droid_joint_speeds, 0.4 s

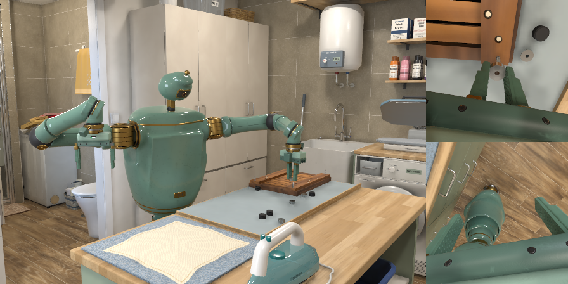R joints 100 102 -59 133 -127 147 -173, 267 -420 212, 0 0 -100, -50 -87 0, 110. L joints 115 67 -108 100 128 -104 160, 481 389 92, 0 0 -100, 100 9 0, 22. Torso joints 289. Base. Camera 1646 -877 497, -81 58 -14, 58 81 0

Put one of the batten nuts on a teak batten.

[0.00, 0.00, 0.00, 0.00, 0.00, 0.00, 0.00, 0.00, -0.02, 0.01, 0.00, -0.03, -0.01, 0.02, -0.01, 1.00, 0.000, 0.000, 0.000, 0.000]
